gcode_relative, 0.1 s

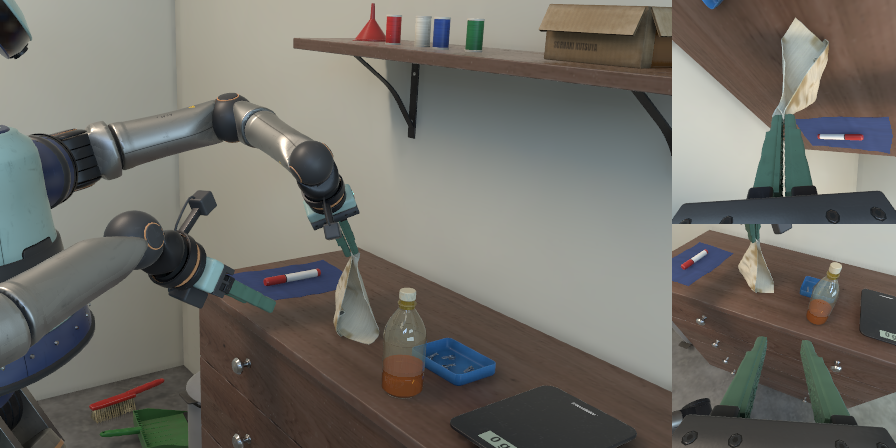R 442 9 190, 40 73 -55, 88 -48 0, 39. L 519 337 169, 18 60 -78, -90 -22 -38, 2. Camera 727 -935 581, -17 95 -28, 98 19 3

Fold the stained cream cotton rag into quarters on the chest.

T1 G91 G1 X2.2 Y10.9 Z-3.5 A0.5 B-0.5 C0.0 S38.6
T2 G91 G1 X2.7 Y-0.3 Z10.7 A-1.8 B-1.3 C3.3 S0.0
